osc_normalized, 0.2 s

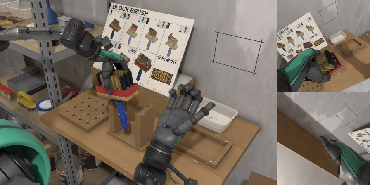R 456 -311 354, 0 0 100, 100 0 0, 0, tips 65 96 79, 23 80 105, 4 84 111, -13 79 106, -32 69 91. L 517 -44 249, 1 -18 -98, -100 -1 0, 55, tips 16 -10 124, 21 -80 125, 4 -80 125, -12 -80 122, -27 -88 109. Base. Camera -27 -575 692, 66 54 -53, 63 -78 -1

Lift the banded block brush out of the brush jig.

[0.000, 0.000, 0.000, 0.000, 0.000, 0.000, 1.00, 0.000, 0.000, 0.000, 0.000, 0.000, 0.000, 0.000, 0.000, 0.000, 0.000, 0.000, 0.000, 0.000, 0.000, 0.000, -0.049, 0.010, 0.041, -0.216, -0.003, 0.001, 0.16, 0.000, 0.000, 0.000, 0.000, 0.000, 0.000, 0.000, 0.000, 0.000, 0.000, 0.000, 0.000, 0.000, 0.000, 0.000, 0.000, 0.000, 0.000]
